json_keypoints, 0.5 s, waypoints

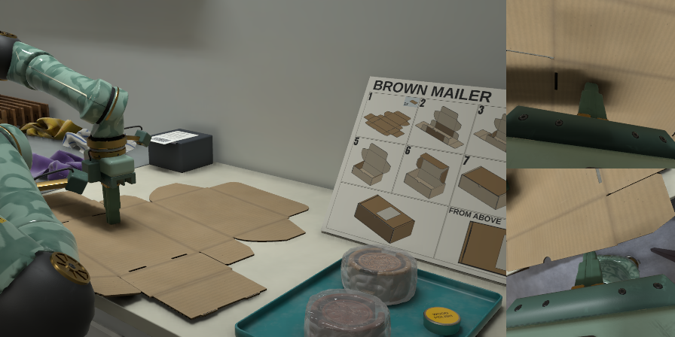R 332 -58 813, 27 31 -91, 19 -95 -26, 0. L 487 148 797, 1 0 -100, 19 -98 0, 0. Base. Camera 220 -890 1196, 46 84 -28, 88 -47 0
{"right": {"points": [299.4, -94.5, 922.3, 330.3, -48.5, 815.5, 334.1, -67.4, 810.3]}, "left": {"points": [485.3, 148.3, 917.0, 488.6, 138.4, 797.0, 484.8, 158.0, 797.0]}, "base": [0.0, 0.0, 0.000]}

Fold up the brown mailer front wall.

{"right": {"points": [324.6, -88.7, 952.6, 356.4, -42.1, 846.2, 360.2, -61.0, 840.9]}, "left": {"points": [483.4, 148.5, 911.5, 485.6, 138.4, 791.6, 481.9, 158.0, 791.5]}, "base": [0.0, -0.5, 0.000]}
